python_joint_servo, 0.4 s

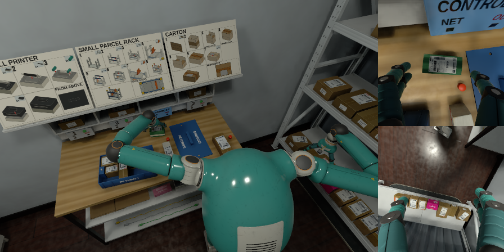R joints -42 64 66 130 -91 93 158, 199 -520 71, 0 0 -100, 87 50 0, 126, tips 0 -75 146, 12 74 147, -12 74 147. L joints 89 104 -72 111 -96 52 -52, 543 421 95, 45 -1 -89, 3 -100 3, 118, tips 0 68 146, 12 -66 147, -12 -67 147. Torso joints 387. Base. Camera -365 265 1084, 67 -5 -74, -11 -99 -3
right.servo_j([-0.734, 1.115, 1.151, 2.268, -1.587, 1.621, 2.753])
right.gripper.move(0.126)
right.move_thumb(0.000, -0.075, 0.146)
right.move_index(0.012, 0.074, 0.147)
right.move_middle(-0.012, 0.074, 0.147)
left.servo_j([1.552, 1.814, -1.248, 1.937, -1.667, 0.915, -0.909])
left.gripper.move(0.118)
left.move_thumb(0.000, 0.068, 0.146)
left.move_index(0.012, -0.066, 0.147)
left.move_middle(-0.012, -0.067, 0.147)
torso.move(0.387)
base.move(0.000, 0.000, 0.000)

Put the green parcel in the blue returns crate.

left.servo_j([1.552, 1.784, -1.245, 1.917, -1.663, 0.915, -0.944])
left.gripper.move(0.117)
left.move_index(0.012, -0.067, 0.147)
